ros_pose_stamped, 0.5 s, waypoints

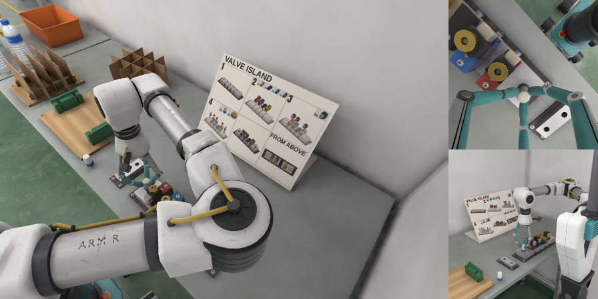R 394 -96 75, 0 0 -100, -26 97 0, 17, tips 0 -15 199, 13 7 200, -12 8 199. Base. Camera 215 -532 696, 51 42 -75, 65 -76 2
pose: {position: {x: 0.3937, y: -0.0960, z: 0.0746}, orientation: {x: -0.129, y: 0.992, z: 0.000, w: 0.000}}
gripper: {position: 0.0167}
thumb: {thumb_x: 0.0000, thumb_y: -0.0147, thumb_z: 0.1986}
index: {index_x: 0.0131, index_y: 0.0071, index_z: 0.1996}
middle: {middle_x: -0.0122, middle_y: 0.0080, middle_z: 0.1994}
base: {forward: 0.0000, left: 0.0000, turn_left: 0.000}

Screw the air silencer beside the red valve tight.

pose: {position: {x: 0.3941, y: -0.0961, z: 0.0752}, orientation: {x: -0.130, y: 0.992, z: 0.000, w: 0.000}}
gripper: {position: 0.0216}
thumb: {thumb_x: 0.0000, thumb_y: -0.0176, thumb_z: 0.1991}
index: {index_x: 0.0153, index_y: 0.0087, index_z: 0.2002}
middle: {middle_x: -0.0147, middle_y: 0.0097, middle_z: 0.1998}
